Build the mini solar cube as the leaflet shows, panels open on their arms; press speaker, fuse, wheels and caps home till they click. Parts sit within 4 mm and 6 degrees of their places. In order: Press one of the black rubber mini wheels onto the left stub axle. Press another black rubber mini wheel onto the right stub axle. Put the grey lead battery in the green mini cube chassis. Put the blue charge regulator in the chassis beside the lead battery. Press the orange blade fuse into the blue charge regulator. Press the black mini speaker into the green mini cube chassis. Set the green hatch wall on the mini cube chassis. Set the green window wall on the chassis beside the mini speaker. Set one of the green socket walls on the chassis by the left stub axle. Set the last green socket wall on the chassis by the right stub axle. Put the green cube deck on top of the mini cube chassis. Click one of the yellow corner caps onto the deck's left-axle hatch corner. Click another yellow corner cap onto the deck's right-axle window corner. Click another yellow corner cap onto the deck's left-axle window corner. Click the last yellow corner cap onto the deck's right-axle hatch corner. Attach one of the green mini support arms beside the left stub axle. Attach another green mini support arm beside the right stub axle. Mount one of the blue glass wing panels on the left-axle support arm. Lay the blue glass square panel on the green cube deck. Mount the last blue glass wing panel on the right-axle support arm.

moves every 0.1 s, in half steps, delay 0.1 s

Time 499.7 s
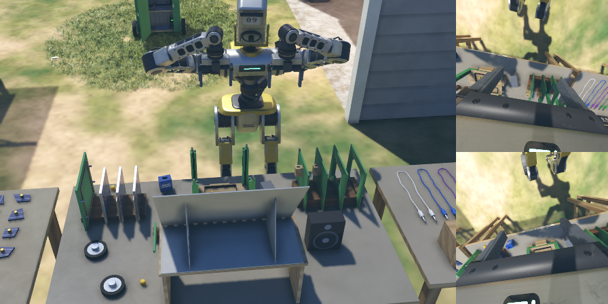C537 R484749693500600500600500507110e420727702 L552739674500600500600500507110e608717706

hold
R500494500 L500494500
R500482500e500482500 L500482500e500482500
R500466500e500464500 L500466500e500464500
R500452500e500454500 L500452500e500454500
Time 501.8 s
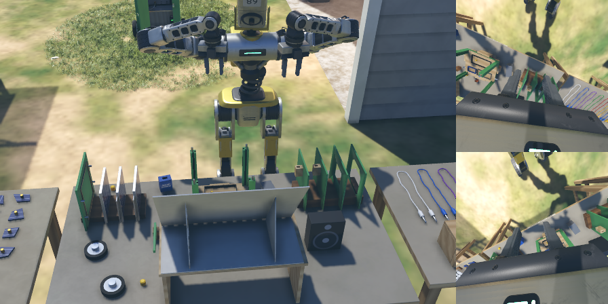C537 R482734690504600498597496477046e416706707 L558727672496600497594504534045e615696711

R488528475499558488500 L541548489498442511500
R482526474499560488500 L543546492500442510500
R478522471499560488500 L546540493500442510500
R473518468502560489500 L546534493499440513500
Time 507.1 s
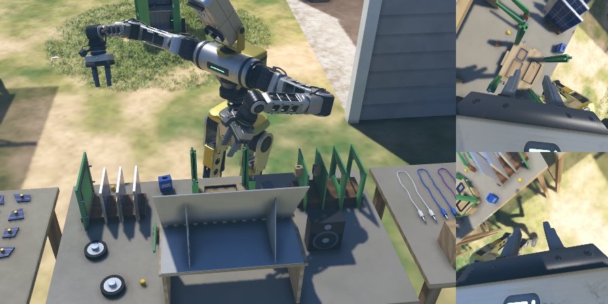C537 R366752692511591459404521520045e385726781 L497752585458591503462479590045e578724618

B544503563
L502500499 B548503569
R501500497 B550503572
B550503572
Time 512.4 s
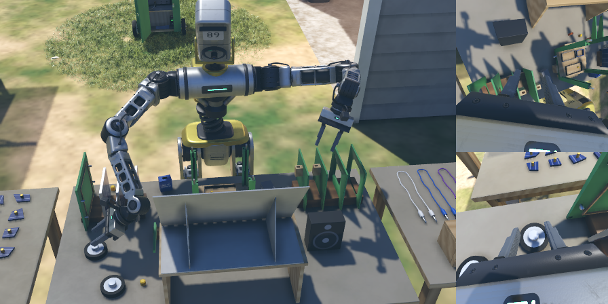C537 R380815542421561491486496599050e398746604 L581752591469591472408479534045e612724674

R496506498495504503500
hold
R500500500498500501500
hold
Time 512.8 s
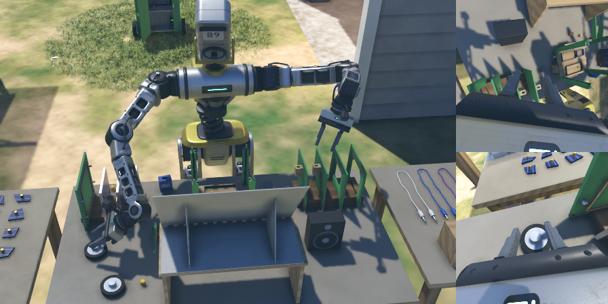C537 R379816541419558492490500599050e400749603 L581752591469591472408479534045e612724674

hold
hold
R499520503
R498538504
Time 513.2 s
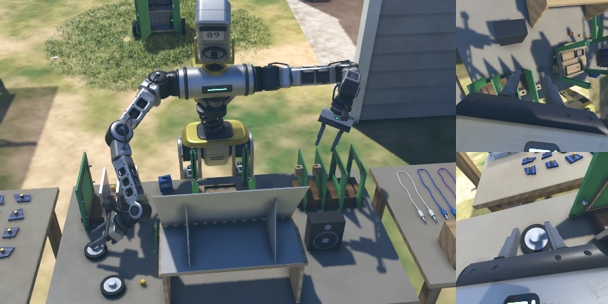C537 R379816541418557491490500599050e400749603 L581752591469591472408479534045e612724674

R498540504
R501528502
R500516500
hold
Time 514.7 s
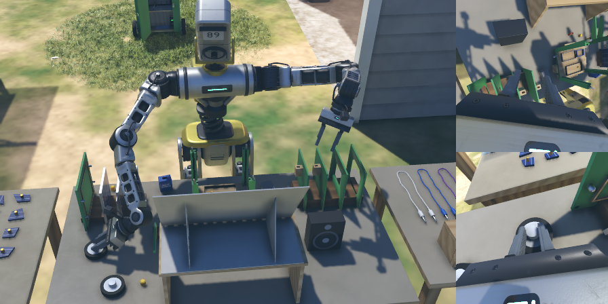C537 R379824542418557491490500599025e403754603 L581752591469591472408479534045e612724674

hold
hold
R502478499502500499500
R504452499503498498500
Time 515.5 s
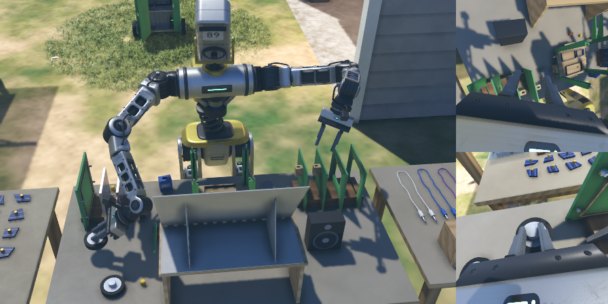C537 R382808541420559492484491598025e399744603 L580752591469591472408479534045e612724674

R546402500535480498500
R551404504535480498500
R557404505534480496500
R561402507532480497500
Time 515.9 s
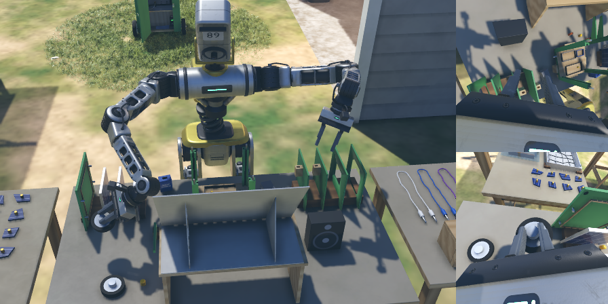C537 R392787541422562496469467589025e399732603 L581752591469591472408479534045e612724674

R563404510532480497500
R565406514531480496500e533440499
R569410516528480495500e543432500
R575414517528482495500e552432506
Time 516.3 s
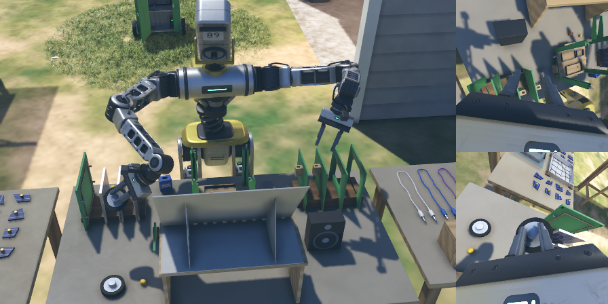C537 R404769543424565499457451576025e405721602 L580752591469591472408479534045e612724674

R578416522527482496500e559434505
R579416526527482496500e558438511
R576420530525482495500e562440516
R574428530525482495500e565440524
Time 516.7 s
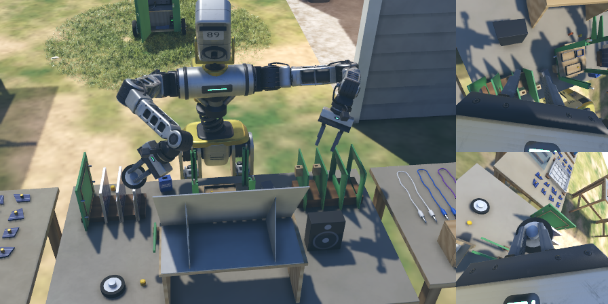C537 R423748549426567502444438555025e417706604 L581752591469591472408479534045e612724674

R562452528525482495500e555454520
R547480526525482495500e537472516
R525516519523482494500
R506546513521484495500
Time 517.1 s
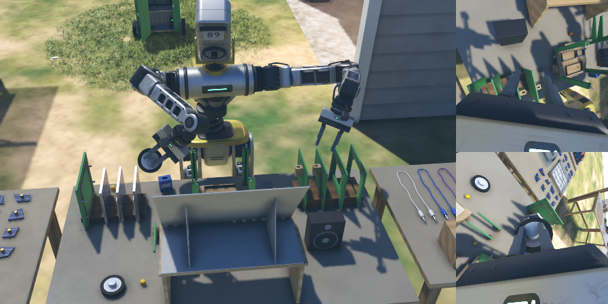C537 R435740555428570504435432534025e428696608 L581752591469591472408479534045e612724674

R486572507520486494500
R471588503518486495500
R467584501512490497500
R471570500508494497500
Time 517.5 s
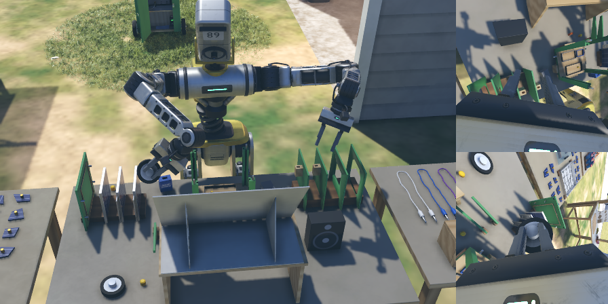C537 R432753556430571507431430518025e423701606 L581752591469591472408479534045e612724674

R480548499506496498500
R486532497504496499500
R493516500
hold
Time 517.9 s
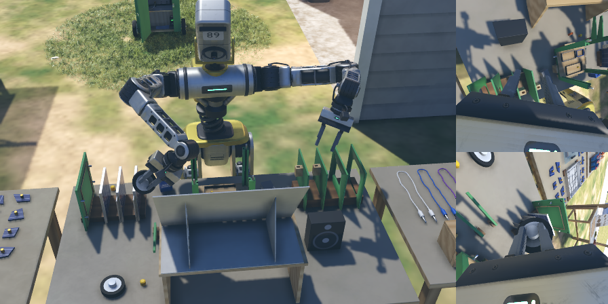C537 R427766556431572507429431512025e419705604 L581752591469591472408479534045e612724674

R500498500
hold
hold
B500500508
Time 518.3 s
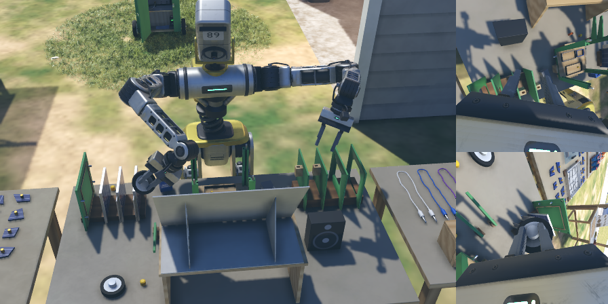C537 R427766556431572507429431512025e419705604 L581752591469591472408479534045e612724674

B500500521
R503500501 B499500537
L504500502 B499500550
R503498501 B499500560
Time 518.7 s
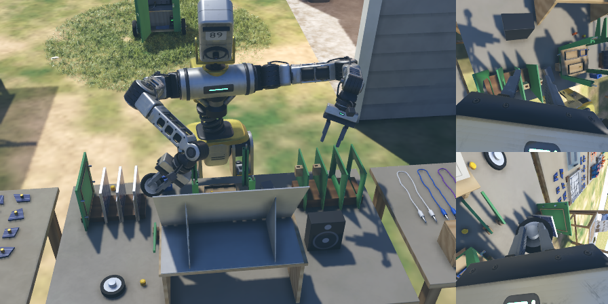C537 R438766552431572502428431506025e424706600 L588752599471591469406479526045e612724682

L501500502 B499500567
R502500499 B499500571
L501500502 B499500571
B499500568
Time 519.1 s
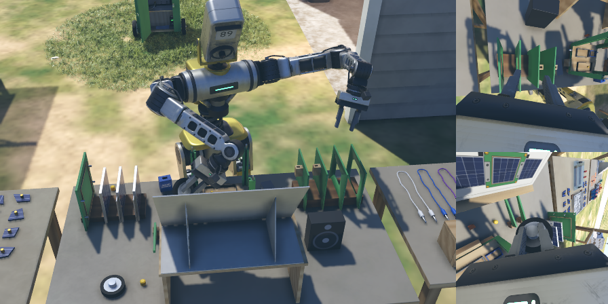C537 R463766547431572490428431493025e444706591 L603752620477591465403479509045e612724708

B499500561
B499500552
L499500498 B499500539
R497500499 L498500497 B500500525
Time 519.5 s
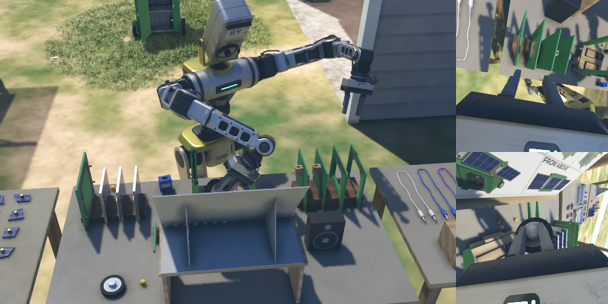C537 R493766547435572476431430479025e463706586 L615752647485591461403479490045e606724733

B500500510
R496500498 L498500497
R497500499
hold
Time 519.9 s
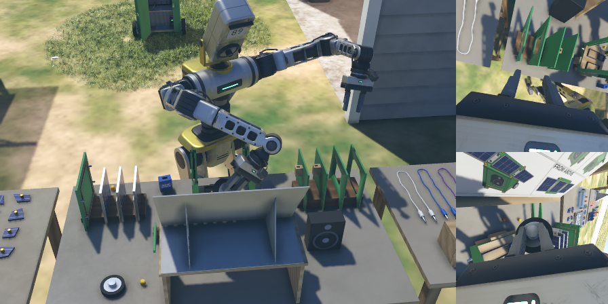C537 R496766547436572474432431477025e467706585 L615752650486591460403479487045e604724738

hold
hold
hold
R513484505
R532466512503498498500
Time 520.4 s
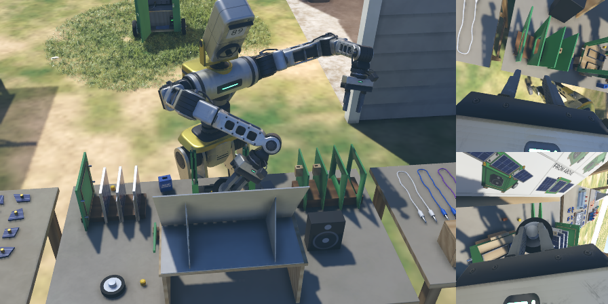C537 R497765547435572474432431477025e467706585 L615752650486591460403479487045e604724738

R551460518507494495500
R563462522510492493500
R574474527514488488500
R578486529519484485500
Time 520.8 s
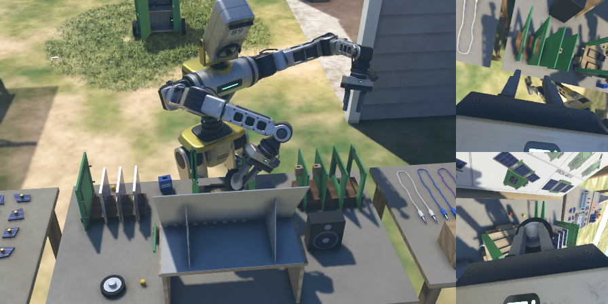C537 R508757551440576476430435470025e473704589 L615752650486591460403479487045e604724738

R575500529521480485500
R571510526520476486500
R566518525518474488500
R560526527520472491500
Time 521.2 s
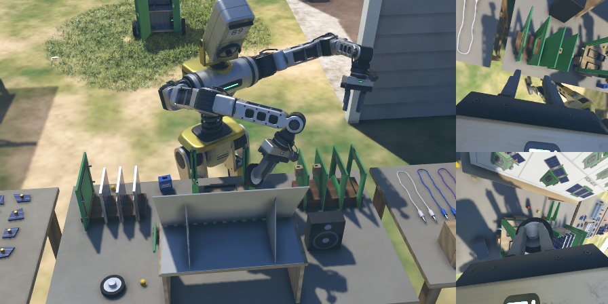C537 R524758558452585479430449450025e482707592 L615752650486591460403479487045e604724738

R552538530521470495500
R544552533521468498500
R535562534520466501500
R527570532522466504500
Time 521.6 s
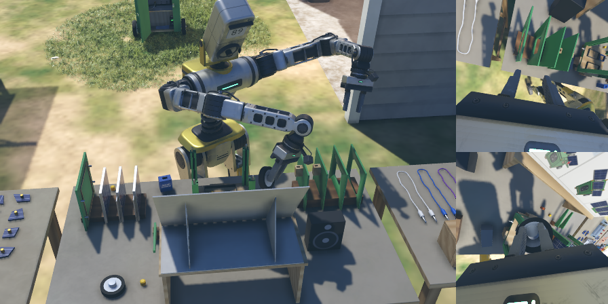C537 R534765563458589483441459430025e488712594 L615752650486591460403479487045e604724738

R517580532523466509500
R508588533521466510500
R501594533522466511500
R493598532523468513500
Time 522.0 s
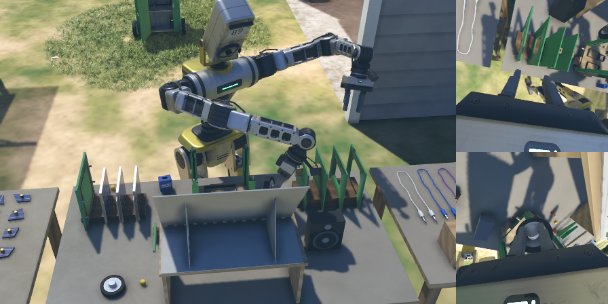C537 R538785572457589487467471410025e492722594 L615752650486591460403479487045e604724738

R493600532523468513500
R497598531523468516500
R497590531523470516500
R495580532522474514500
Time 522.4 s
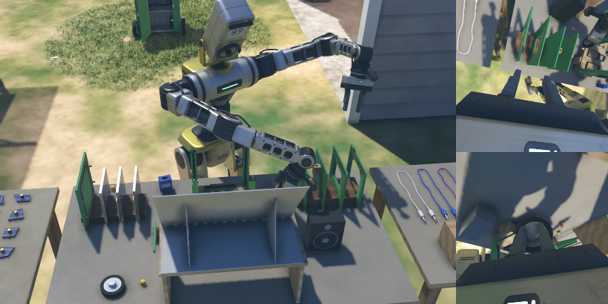C537 R537807578449586492492486401025e497736597 L615752650486591460403479487045e604724738

R491566526517478510500
R488552518513482508500
R487534509509490506500
R488518503505494504500
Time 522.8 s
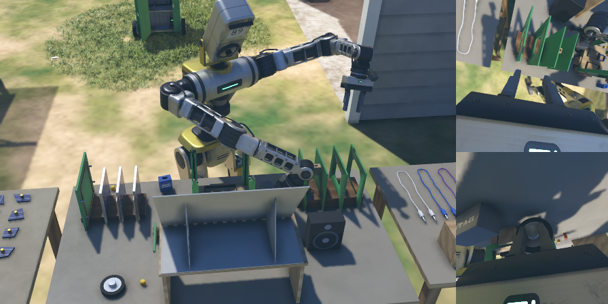C537 R535820583444582494508498400025e501747602 L615752650486591460403479487045e604724738

R490506500
R493502500
hold
hold
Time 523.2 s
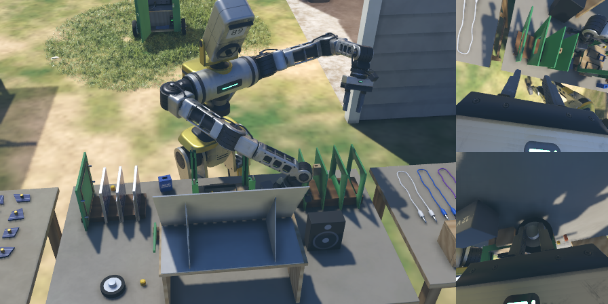C537 R533822583443582494510500401025e500748601 L615752650486591460403479487045e604724738

hold
hold
hold
R501498502
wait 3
R500500500501498502500
R497502499
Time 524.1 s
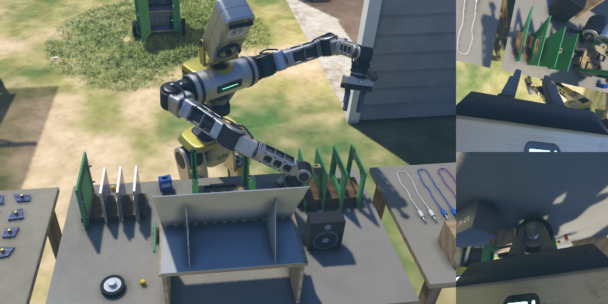C537 R533822584443582494510500401025e500748601 L615752650486591460403479487045e604724738

R494502499
R492500498
R490500500
R486500497
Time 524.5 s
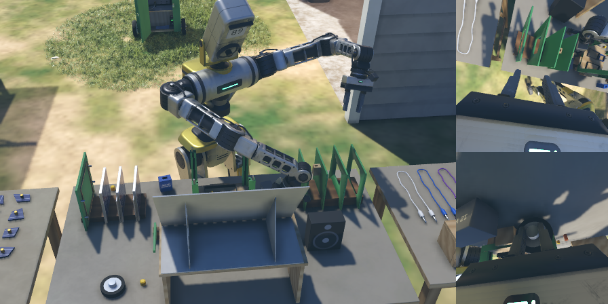C537 R532822584443582494511500401025e499748601 L615752650486591460403479487045e604724738

R486500497
R487500499
hold
hold
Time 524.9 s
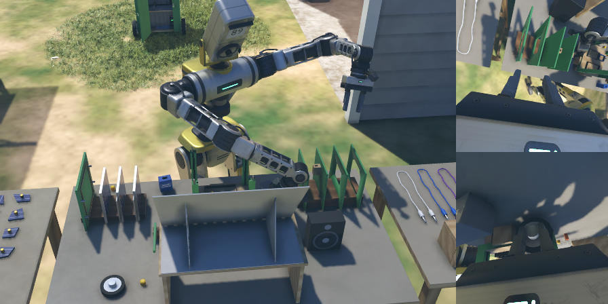C537 R529822583443582494511500401025e496747598 L615752650486591460403479487045e604724738

hold
R490500500
R482500498e491484487
R483500497e489486488
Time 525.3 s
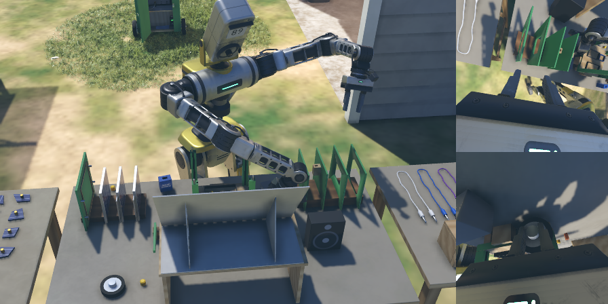C537 R529822583443582494511500401025e496746597 L615752650486591460403479487045e604724738

R484500499
hold
hold
hold
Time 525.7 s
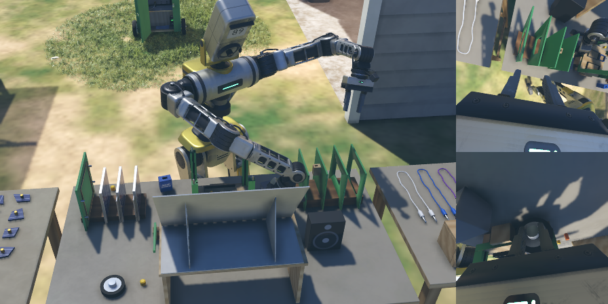C537 R528822583444583494511500401025e494744595 L616753650486591460403479487045e604724738

R496500501
R502500503
R504500502
hold
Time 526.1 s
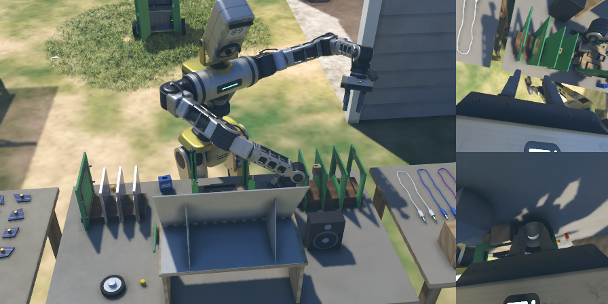C537 R528822583443582494511500401025e495745596 L615752650486591460403479487045e604724738

hold
hold
hold
R502500503500500500515
R502500503500500500514
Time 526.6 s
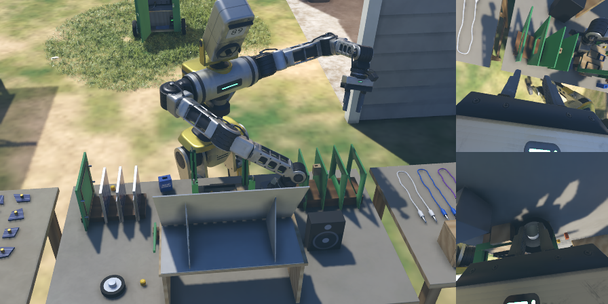C537 R528822583443582493511500401025e495745596 L615752650486591460403479487045e604724738

hold
hold
R507490500
R523472501
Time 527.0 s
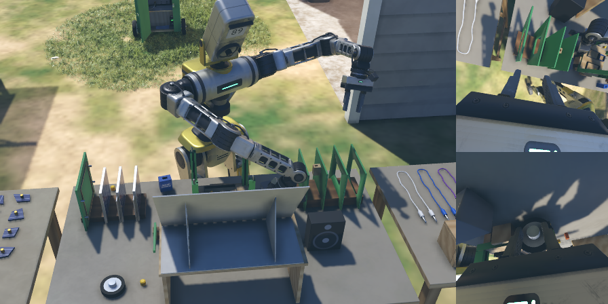C537 R528822583442582493511500401039e496745596 L615752650486591460403479487045e604724738

R533448495
R536430482500498500500
R530416463501494497500
R519408443502488496500
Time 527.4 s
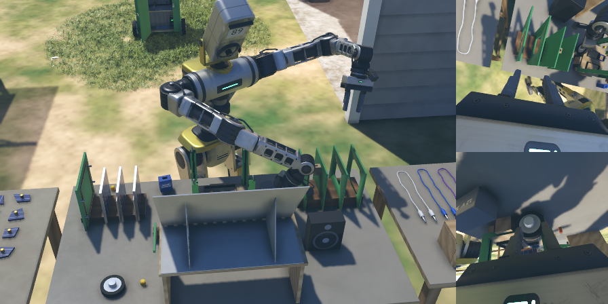C537 R535809581443582493512500401039e499742600 L615752650486591460403479487045e604724738

R506400431501482494500
R494398434500474493500
R483398439499470491512
R474400445499466491500
